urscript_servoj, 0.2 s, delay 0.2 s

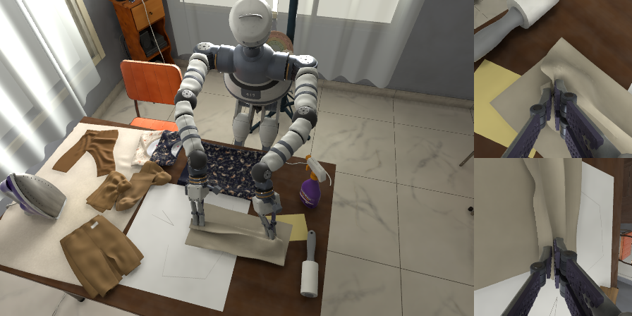R joints 112 2 72 38 -95 -44 135, 706 -37 33, 61 15 -78, 79 -5 61, 2. L joints 113 14 76 43 -111 -67 -98, 688 228 41, 48 29 -83, 67 -73 13, 3. Torso joints 381. Camera 1167 271 1064, -59 -19 -78, -27 96 -3
servoj([1.9475, 0.0292, 1.2604, 0.6628, -1.6580, -0.7616, 2.3503]) # right
rq_move(250) # right
servoj([1.9702, 0.2446, 1.3317, 0.7591, -1.9435, -1.1608, -1.7073]) # left
rq_move(249) # left
set_torso([0.381])

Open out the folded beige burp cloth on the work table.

servoj([1.9418, 0.0264, 1.2583, 0.6569, -1.6575, -0.7570, 2.3487]) # right
rq_move(255) # right
servoj([1.9703, 0.2440, 1.3314, 0.7582, -1.9436, -1.1618, -1.7075]) # left
rq_move(255) # left
